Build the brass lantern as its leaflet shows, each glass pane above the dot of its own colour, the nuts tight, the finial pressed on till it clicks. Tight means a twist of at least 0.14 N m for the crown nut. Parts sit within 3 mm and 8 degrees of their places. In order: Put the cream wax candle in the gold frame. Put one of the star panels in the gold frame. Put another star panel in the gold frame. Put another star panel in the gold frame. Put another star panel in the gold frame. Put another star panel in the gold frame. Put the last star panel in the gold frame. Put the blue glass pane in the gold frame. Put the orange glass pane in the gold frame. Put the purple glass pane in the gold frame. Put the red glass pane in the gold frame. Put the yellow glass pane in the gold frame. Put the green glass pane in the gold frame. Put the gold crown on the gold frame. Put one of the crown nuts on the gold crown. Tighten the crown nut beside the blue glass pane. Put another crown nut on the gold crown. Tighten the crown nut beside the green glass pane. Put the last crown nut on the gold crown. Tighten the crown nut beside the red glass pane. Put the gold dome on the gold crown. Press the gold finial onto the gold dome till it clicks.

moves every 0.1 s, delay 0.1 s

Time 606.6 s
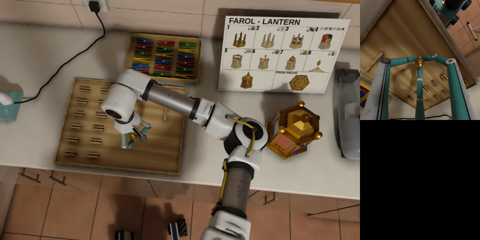C568 R457765334500600498404499473021t500483698i514507699m484509699e544706315

R527465500
R532463500i490494497m510494497
R539466500
R546471501
R552475501
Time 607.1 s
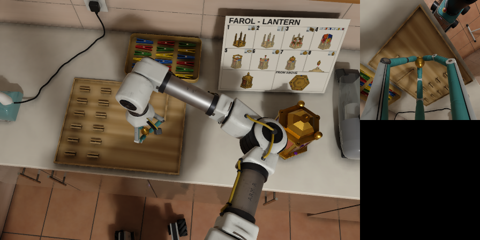C568 R471752335499600498404499473021t500483698i514507699m484508699e556699312

R555477499
R556477499
R556477498
R556477498
R556478498500500499500
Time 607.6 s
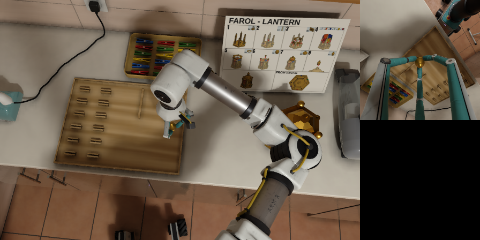C568 R493744336499600498404499473021t500483698i514507699m484508699e570695304

R556477499
R556477499
R556477499
R556477499
R556477499
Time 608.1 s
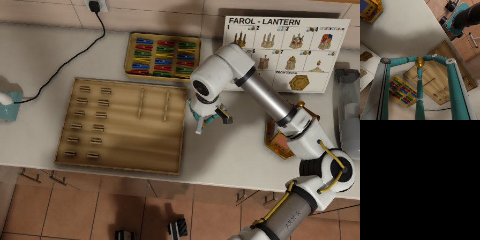C568 R519734337500600498404499473021t500483698i514507699m484508699e588688288

R555476499
R555477499
R555478498
R556478499
R556478499
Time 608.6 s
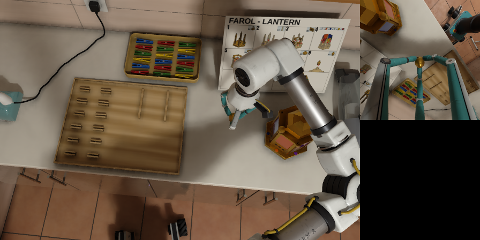C568 R543725337500600498404499473021t500483698i514507699m484508699e597683276

R555478499
R554480499
R552485499
R552490500500500500500
R551494501
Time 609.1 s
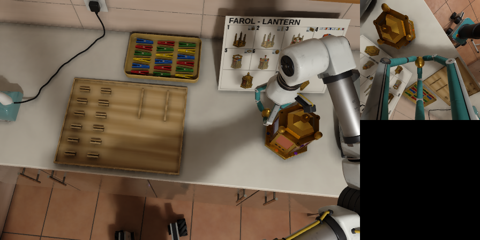C568 R566718338499600498404499473021t500483698i514507699m484508699e602680267

R551497501499500501500
R549498500
R548498500
R544498500500500500500
R538499500500500500500t500506499i490494496m510494497
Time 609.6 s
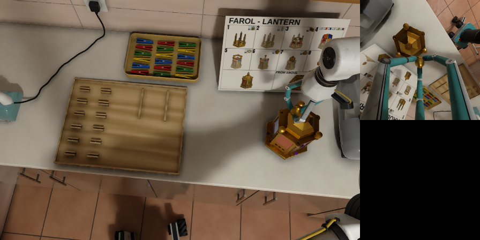C568 R587718340498600497404497473021t500483698i514507699m484508699e603679262

R529504500
R520508499500500500500
R512511499
R505510499
R501506499
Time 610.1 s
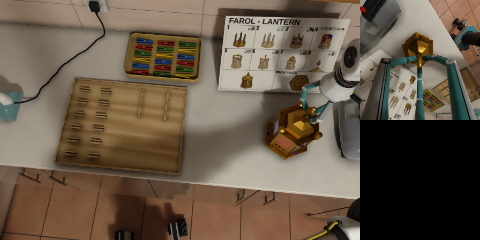C568 R596721340497600496404496473021t500482699i514506699m484508699e604679261

hold
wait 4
R498498498
hold
Ri491494497m509493497
hold
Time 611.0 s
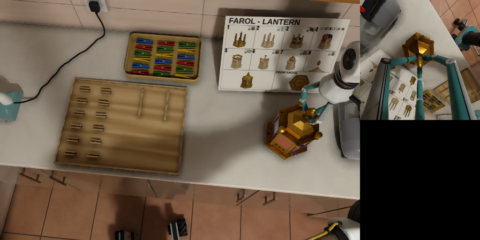C568 R596722340497600496404496473021t500482699i514506699m484508699e604679260

R498498499
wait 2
R498499498
R498501497501500499500
R497502497
R497502497
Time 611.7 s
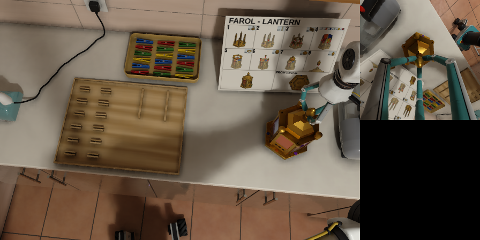C568 R596723340498600497404497473021t500482699i514506699m484507699e604679259

R497500497500500499500
R498499498
hold
hold
R500499499
